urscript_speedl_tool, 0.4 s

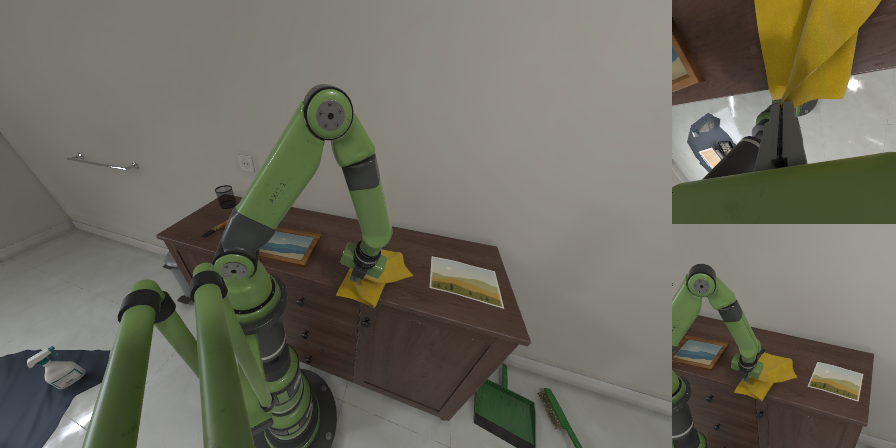R 54 529 463, -17 95 26, 92 25 -29, 2. Camera 604, 0 57 82, 100 0 0

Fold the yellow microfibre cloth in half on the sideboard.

speedl(in_tool([-0.019, -0.024, 0.073, 0.00, -0.01, 0.00]), a=5)
rq_move(253)
